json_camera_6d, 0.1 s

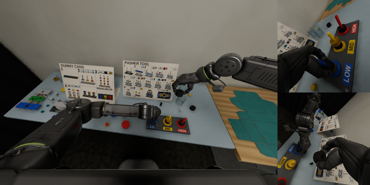R 208 -5 468, 2 62 79, -92 -30 26, 31, tips 12 16 104, 20 60 105, 6 59 105, -8 36 47, -18 35 43. L 110 164 623, 0 64 77, -74 52 -43, 36, tips 13 -13 105, 20 -61 105, 5 -62 105, -8 -36 47, -18 -35 43. Base. Head 0 50. Camera 652, 0 -64 -77
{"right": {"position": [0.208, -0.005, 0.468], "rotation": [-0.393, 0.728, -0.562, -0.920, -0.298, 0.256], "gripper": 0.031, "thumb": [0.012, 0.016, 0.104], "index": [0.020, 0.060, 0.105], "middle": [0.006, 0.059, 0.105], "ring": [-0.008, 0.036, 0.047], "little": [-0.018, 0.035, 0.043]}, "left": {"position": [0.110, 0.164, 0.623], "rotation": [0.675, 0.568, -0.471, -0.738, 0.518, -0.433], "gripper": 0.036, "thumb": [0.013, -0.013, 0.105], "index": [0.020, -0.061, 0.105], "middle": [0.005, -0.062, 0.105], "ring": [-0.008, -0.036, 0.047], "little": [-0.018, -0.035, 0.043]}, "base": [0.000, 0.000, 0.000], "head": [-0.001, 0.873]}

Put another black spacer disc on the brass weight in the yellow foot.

{"right": {"position": [0.206, 0.043, 0.502], "rotation": [-0.414, 0.773, -0.481, -0.909, -0.319, 0.269], "gripper": 0.016, "thumb": [0.013, 0.032, 0.102], "index": [0.019, 0.051, 0.103], "middle": [0.006, 0.053, 0.103], "ring": [-0.008, 0.035, 0.048], "little": [-0.018, 0.035, 0.043]}, "left": {"position": [0.109, 0.142, 0.597], "rotation": [0.675, 0.568, -0.471, -0.738, 0.518, -0.433], "gripper": 0.051, "thumb": [0.013, -0.006, 0.105], "index": [0.020, -0.071, 0.105], "middle": [0.005, -0.071, 0.105], "ring": [-0.008, -0.035, 0.049], "little": [-0.018, -0.034, 0.046]}, "base": [0.000, 0.000, 0.000], "head": [-0.001, 0.873]}
